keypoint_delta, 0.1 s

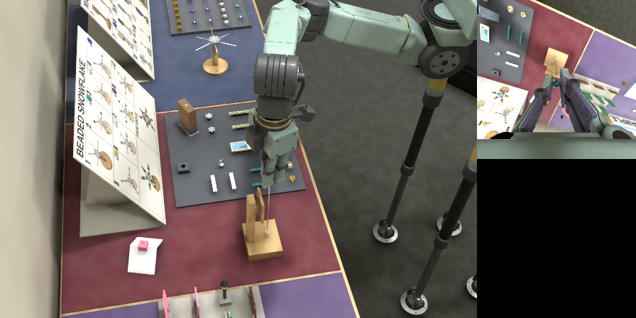R 56 878 730, -1 100 0, 49 0 -87, 13. Base. Camera 1110, 0 75 66, 100 0 0

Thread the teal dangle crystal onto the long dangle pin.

R504508504503500495499500503 B500500500
